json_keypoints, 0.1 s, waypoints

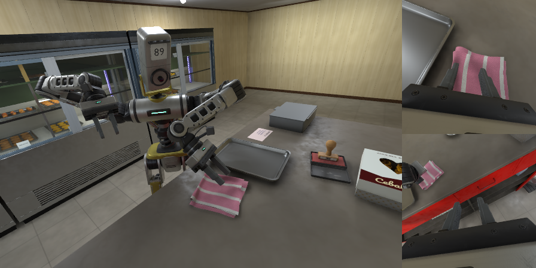R 436 -119 190, 62 33 -71, 47 -88 0, 36. L 551 244 44, 38 64 -67, 86 -51 0, 44. Camera 1039 165 445, -90 4 -44, 8 99 -8
{"right": {"points": [361.1, -159.1, 275.4, 422.5, -94.6, 190.3, 448.7, -143.8, 190.1]}, "left": {"points": [504.9, 167.3, 124.2, 578.2, 227.2, 43.7, 523.2, 260.0, 43.6]}}

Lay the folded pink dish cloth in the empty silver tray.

{"right": {"points": [361.0, -159.4, 275.3, 422.3, -94.6, 190.3, 448.6, -143.8, 190.1]}, "left": {"points": [501.9, 169.2, 123.2, 574.6, 229.7, 42.8, 519.3, 262.1, 42.7]}}
